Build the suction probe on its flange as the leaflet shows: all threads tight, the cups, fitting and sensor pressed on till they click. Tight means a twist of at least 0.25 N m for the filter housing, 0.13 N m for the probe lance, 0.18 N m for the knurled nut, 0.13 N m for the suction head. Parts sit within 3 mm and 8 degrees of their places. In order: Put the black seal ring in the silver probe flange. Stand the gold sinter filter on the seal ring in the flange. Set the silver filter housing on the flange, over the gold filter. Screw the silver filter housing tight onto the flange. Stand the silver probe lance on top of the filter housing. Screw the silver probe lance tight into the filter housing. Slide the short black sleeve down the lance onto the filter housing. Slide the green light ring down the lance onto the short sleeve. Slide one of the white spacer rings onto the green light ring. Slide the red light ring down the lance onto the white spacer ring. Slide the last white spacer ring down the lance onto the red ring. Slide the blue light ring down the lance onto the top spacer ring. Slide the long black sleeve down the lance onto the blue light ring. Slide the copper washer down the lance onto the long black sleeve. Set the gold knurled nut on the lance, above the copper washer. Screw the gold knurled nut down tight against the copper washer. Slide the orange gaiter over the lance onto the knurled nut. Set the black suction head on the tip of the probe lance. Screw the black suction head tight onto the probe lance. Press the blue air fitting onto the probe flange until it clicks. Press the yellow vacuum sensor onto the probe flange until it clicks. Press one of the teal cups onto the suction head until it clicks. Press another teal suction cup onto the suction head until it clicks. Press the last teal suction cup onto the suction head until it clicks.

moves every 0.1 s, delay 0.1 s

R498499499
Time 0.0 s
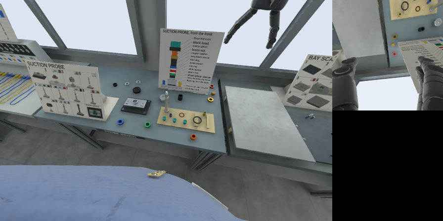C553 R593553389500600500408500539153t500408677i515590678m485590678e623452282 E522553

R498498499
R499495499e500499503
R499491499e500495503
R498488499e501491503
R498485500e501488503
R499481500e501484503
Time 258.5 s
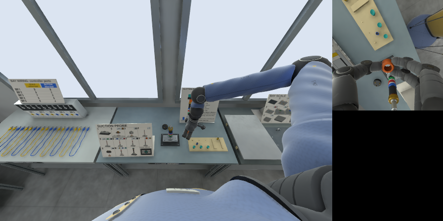C549 R539683354499600501447500415018t500477658i515518660m485517661e640558350 E491548

R455469516500478500500e461480526
R456470516500479500500e462478523
R458472515500480500500e463477520
R463476513500482500500e464469517
R468479511500485500500e469470513
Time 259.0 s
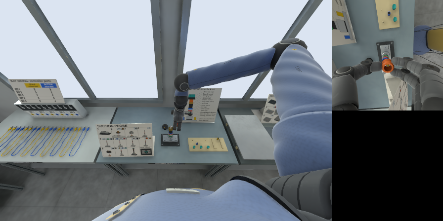C549 R516668363499600500484500401018t500477658i515518660m485517661e619547364 E491548

R475484508500490500500e479481508
R483490505500495500500
R490494503
hold
hold
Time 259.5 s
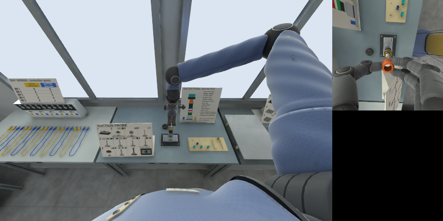C549 R507662367499600500496500400018t500477658i515518660m485517661e607536369 E491548

hold
hold
R499507499499500500500
R499515499498500500500
R500522498497500501500
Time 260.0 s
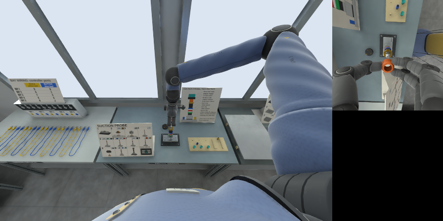C549 R507664367499600499496499400018t500477658i515518660m485517661e607537369 E491548

R500523498497500501500
R500525498498500500500e499517502
R499523499499500500500t500504499i500495497m500494497
R498522499
R499521497
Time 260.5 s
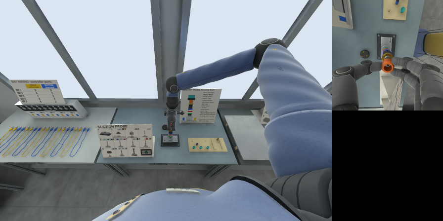C549 R507680367499600495496495400018t500477659i515518660m485517661e605548370 E491548

R500515499t500503499i500496498m500495497
R500511499i500497498m500496497
hold
hold
hold
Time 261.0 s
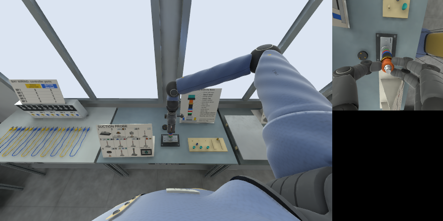C549 R507686367499600495496495400019t500477659i515518660m485517660e605554370 E491548

Rt500500502i500499501m500498501
R499499499t500489512i500515513m500514513
Rt500462520i500543521m500543521
Rt500443517i500559518m500562517
Rt500446507i500553507m500558506
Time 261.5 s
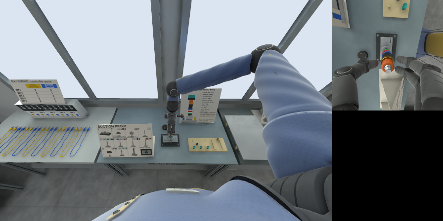C549 R507686367498600495496495400065t500455675i515543677m485542678e605554370 E491548

Rt500469499
Rt500487497i500514497m500516496
Rt500493498i500509498
Rt500495499
Ri500504499
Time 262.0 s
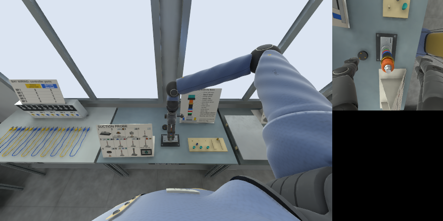C549 R507686367498600495496495400153t500410677i515588679m485589678e605554370 E491548

Rt500499499m500501500
R499493498t500509500i500492500m500491500
R499483498t500512500i500488500m500487501
R499472499t500511500m500488500
R499463499t500509499i500490499m500490499
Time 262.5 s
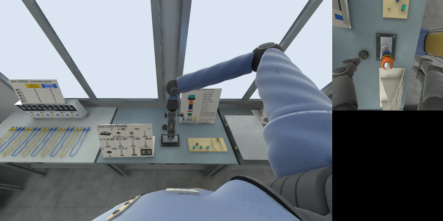C549 R507681366498600495496495400140t500418677i515581679m485580679e606552370 E491548

R492467505t500507499i500490499m500490499
R480481516500500499500t500506500i500489500m500489500e483488506
R473499523t500506500i500488500m500488500e472497511
R474511522501500499500t500507500i500488500m500488500
R479517519t500508500i500488500m500488500
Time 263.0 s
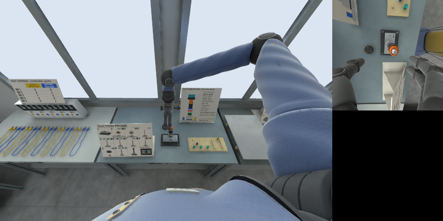C549 R499672374499600495496495400114t500428677i515565678m485564678e600545372 E491548

R484523516t500508500i500488500m500488500
R487525518502500500500t500508500i500488500m500488500
R488531521t500509500i500488500m500488500
R490539524502500500500t500509500i500490500m500495500e483525504
R495544527502500500500t500510500i500495500m500495500e485526503
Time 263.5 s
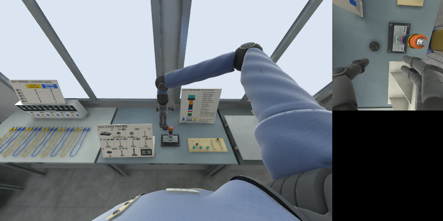C549 R492687385500600497496497400084t500440677i515547678m485546678e589554375 E491548

R500546526502500500500t500510500i500497500m500497500e490527501
R505545526503500500500t500511500i500498500
R508540522t500501500i500497500m500498500
R509535518t500504499i500494499m500494499
R509528514t500501500i500499500m500499500
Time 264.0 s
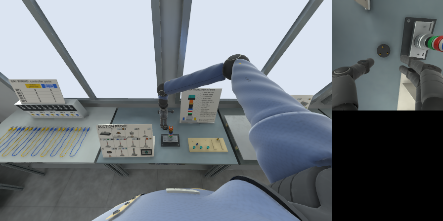C549 R494710398500600498496498400068t500452677i515542678m485543678e583566376 E491548

R507522509t500507500i500497500m500497500
R504513505t500503500i500503500m500502500
Rm500502500
hold
R499499499501500500500i500501500
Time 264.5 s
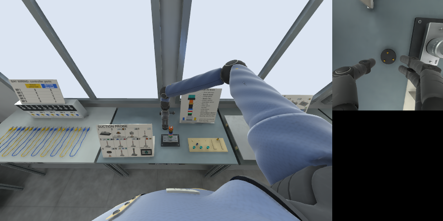C549 R497718402500600499496499400063t500456676i515542678m485542678e583572375 E491548

R500499499
hold
hold
hold
R498509498
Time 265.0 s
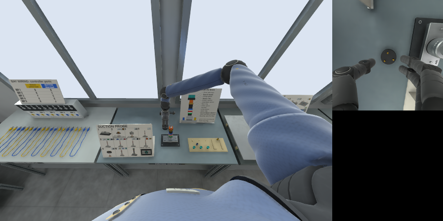C549 R497718402500600500497500400064t500456676i515542678m485542678e583572375 E491548

R498520497e494512499
R499527497
R499526499t500504500i500496500m500496500
R499522498t500505500i500495500m500495500
R499514499
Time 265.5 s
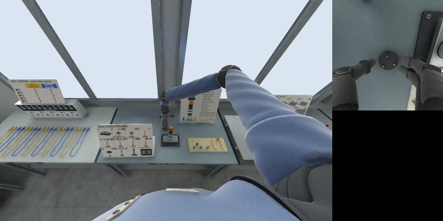C549 R497730401500600499496499400061t500458676i515541678m485541678e580579375 E491548

R499506499t500505500i500495500m500495500
Rt500505500i500495500m500495500
Rt500505500i500495500
Rt500501500i500500501m500499500
Rt500504499i500498499m500497499
Rt500508498i500495499m500494499
Rt500511497i500492498m500492498
Rt500510498
R500497499t500510498m500492499
R500491499
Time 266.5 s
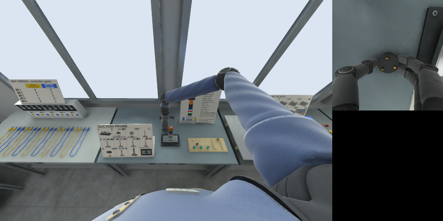C549 R497733401500600500497500400050t500463676i515535678m485536678e579582374 E491548

R500484499500499500500
R503476498500491500500
R506469497500482500500
R511462495500472500500e512463503
R515459492500465500500e512456503
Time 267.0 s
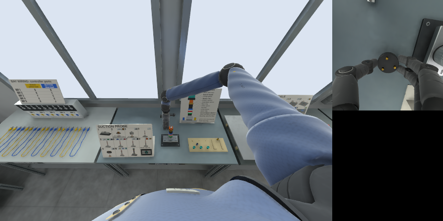C549 R498724401500600500509500400050t500464676i515535678m485536678e582574375 E491548

R516456490500461500500e514456501
R516456487500461499500e518462498
R515455485500461499500
R514457483499460499500e526476493
R512456482499460499500e522473493
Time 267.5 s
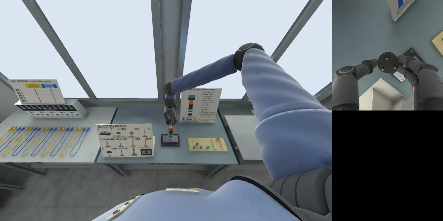C549 R506702396500600501570501428050t500464676i515535678m485536678e591552375 E491548

R512459479499461499500e518468493
R509457477500460500500e512461493
R508461473499460499500e513469492
R506459473499461499500e521482490
R505462470499461499500e521486490
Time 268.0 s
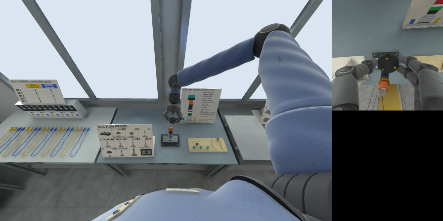C549 R512681385500600501600501494050t500464676i515535678m485536678e601535370 E491548

R503465468499461499500e513479492
R500467467500462499500e505475494
R497475466499466499500e502480496
R496483469499472499500e499487498
R496494476499482500500e499496499
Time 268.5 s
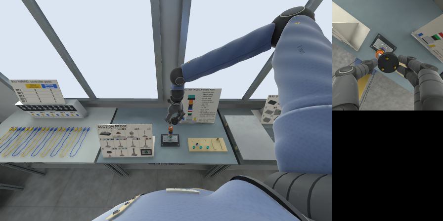C549 R513663369500600501581500558050t500464676i515535678m485536678e606524367 E491548

R497501484499491500500
R498503491
hold
hold
R499499499
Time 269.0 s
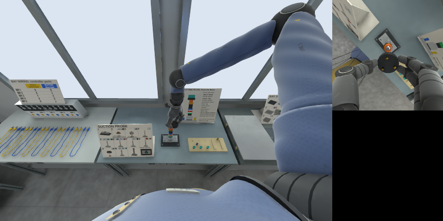C549 R512663362500600500570500572050t500464676i515535678m485536678e605523367 E491548

hold
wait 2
R495504502
R491510505500500499500
R487514508499500498500
R486515509
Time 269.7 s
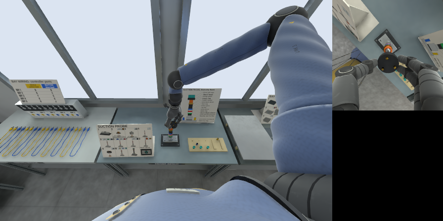C549 R510666364501600499570500572050t500464676i515535678m485536678e602525368 E491548

R489516507500500499500
R493515504
R497512501
R499508499
hold
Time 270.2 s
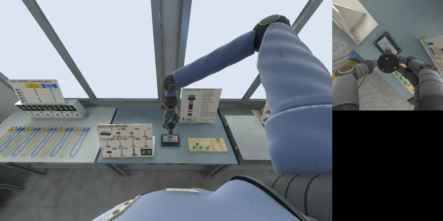C549 R507674367502600499570500572050t500463676i515535678m485536678e596531372 E491548

R499500499
hold
hold
R499500499501520500500e504504499
R499500499501540500500t500511498i500492499m500491498
R499500499501549500500
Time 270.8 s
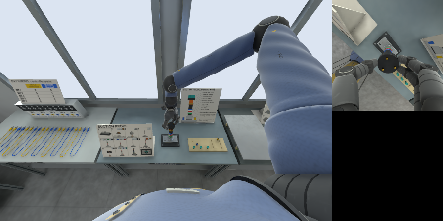C549 R507674367502600499577499564050t500463676i515535678m485536678e596531372 E491548

R499500499501549500500e508512499
R499501499501550500500
R499500499501550500500
R500500499501550500500e509512498
R500501499501550500500
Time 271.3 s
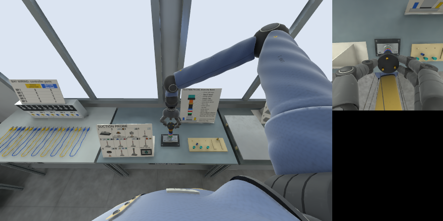C549 R507674367501600499598499481049t500464676i515535678m485536678e600537371 E491548

R499500499501550500500
R499500499500550500500e509512498
R499501499500550500500
R499500499500551500500e507511498
R499500499500550500500
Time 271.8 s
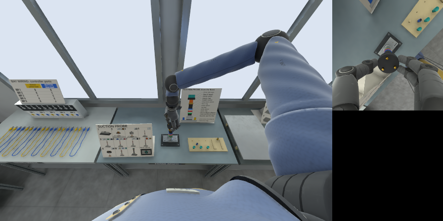C549 R507674367500600499546499411049t500464676i515535678m485536678e603542371 E491548

R499500498500550500500e506510498
R499500498500550500500
R498500499500549500500
R498500499500550500500
R498499499500550500500e504508498
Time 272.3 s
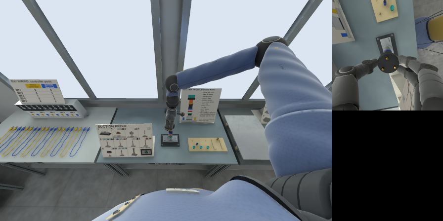C549 R507674367500600499459499409049t500464676i515536678m485536678e606547370 E491548

R498499499500550500500
R498499499500550500500
R498498499500550500500e505507499
R498498499500550500500
R498498500500550500500
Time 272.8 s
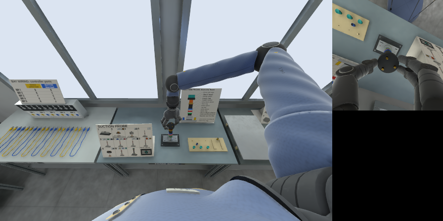C549 R507674367500600499403500476049t500464677i515535678m485535678e607551369 E491548

R498498500500550500500e504508498
R498498500500550500500i500492498
R498497500501550500500
R498497500501550500500e504507498
R498497500500550500500
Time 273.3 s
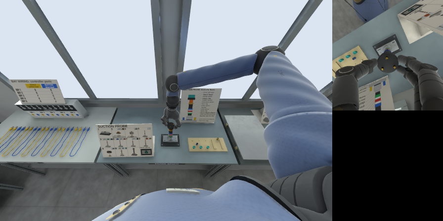C549 R507674367500600500421500561049t500463677i515534678m485535678e608555369 E491548

R498497500500545500500
R499497499501526500500
R499497499501509500500
hold
hold
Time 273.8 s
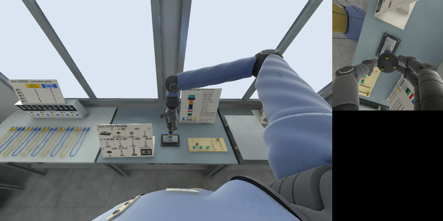C549 R507674366500600500468500595049t500463677i515534678m485535678e609558368 E491548

R499498500500502500500t500507498i500495499m500495499e501492500
R499499500500503500500t500502500i500499500m500499500e501490500
R499499499501504500500t500499500i500501500m500501500e500489501
R499499499501500500500t500498500i500503500m500503500e499488501
R499499499500482500500t500497500i500504500m500504500
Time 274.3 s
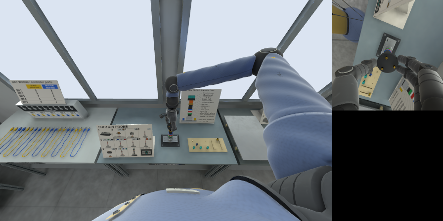C549 R507676367500600500472500596052t500461677i515535678m485535678e608556369 E491548

R499497500500463500500t500496500i500506500m500505500e502492500
R500499499500454500500t500496500
R500499499500452500500t500498500m500503500e500491500
R499500498500451500500
R499498499500452500500t500501500
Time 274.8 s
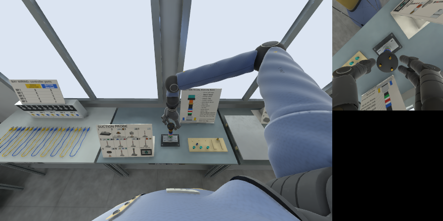C549 R507675367500600500422500562062t500456677i515541678m485540678e607550369 E491548

R500499499500452500500e499492500
R499498499500451500500
R498498499501451500500
R499500498500451500500e499494500
R499498499500450500500
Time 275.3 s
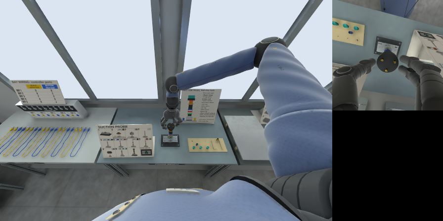C549 R507676367500600500402500478062t500457677i515541678m485541678e605547370 E491548

R499498499500449500500
R499498499500451500500
R499499499500452500500
R499498499501453500500
R499499499501452500500
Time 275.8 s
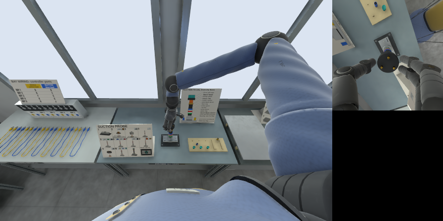C549 R507675367500600499457499410062t500457677i515541678m485541678e603542370 E491548

R498499499500451500500
R498499499500450500500e499493500
R498498499500450500500
R499498498500450500500e497491500
R499499498500449500500
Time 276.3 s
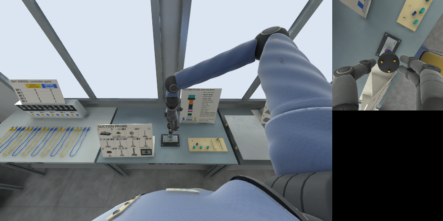C549 R507675367500600500544500410062t500457677i515541678m485541678e601539371 E491548

R499499498500449500500e497490500
R500499498500450500500
R499498499500450500500
R499498498500450500500e498490500
R499499498500449500500
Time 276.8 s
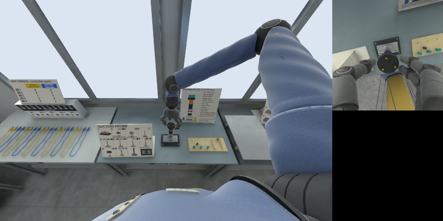C549 R507674367500600500598500480062t500457677i515541678m485541678e598533371 E491548

R499499498500449501500t500506499i500495500m500495500e497490499
R500499499500450500500
R500498499501451500500t500506500i500495500m500495500
R499499498500463500500t500499500i500495500m500495500
R499499498500481500500t500499500i500495500m500495500e507505499
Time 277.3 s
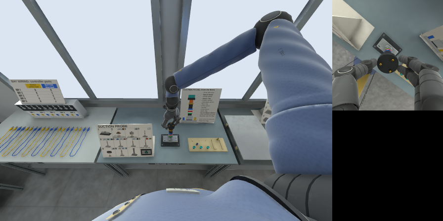C549 R507675367500600500575500566053t500461677i515537678m485537678e595528371 E491548

Ri500495500m500499500e510512499
R499499499500502500500t500504499i500498499m500498499e512515499
R499499499500518500500t500509499i500496499m500495499
R498499499500536500500t500513497i500493498m500492498
R498498499500547500500
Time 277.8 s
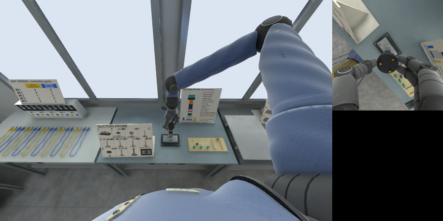C549 R507674367500600500570500571051t500461676i515534678m485535678e598532371 E491548

R499498499500550500500t500512497i500491498m500491498e506511499
R499498499500551500500t500511498
R499498499500551500500
R499499499500551500500e505510499
R498498499500550500500
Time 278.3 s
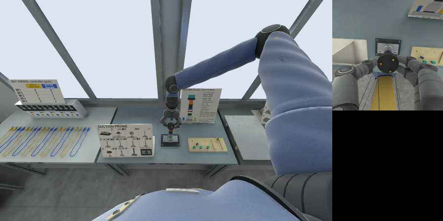C549 R507675367500600500599500489049t500463676i515534678m485535678e601538371 E491548

R498498499500550500500
R499499499500550500500
R499498499500549499500e504509499
R499498499500548499500e504506499
R498498499500547500500e501499499
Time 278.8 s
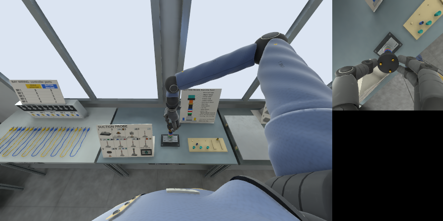C549 R507675367500600500553500415049t500463676i515534678m485535678e603543371 E491548

R499498499500549500500
R499498499500550500500e506507498
R499499499500550500500
R498499499500550500500e507510498
R498498499500551500500
